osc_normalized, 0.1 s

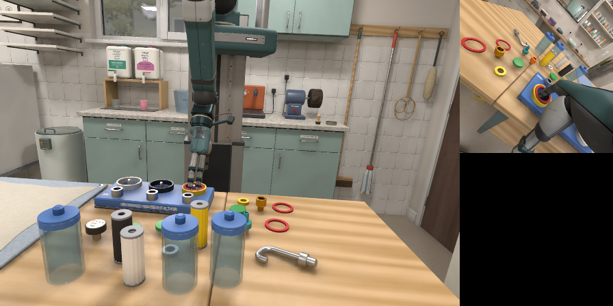R 377 -47 51, -8 1 -100, 98 -19 -8, 96, tips 15 -13 123, 20 110 123, 5 135 116. Base. Camera 1137 -35 325, -96 9 -26, 8 100 5

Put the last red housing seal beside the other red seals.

[-0.001, -0.003, 0.025, 0.000, 0.000, 0.000, -1.00, 0.000, 0.000, 0.000, 0.000, 0.000, 0.000, -0.002, -0.008, 0.005, 0.000, 0.000, 0.000]
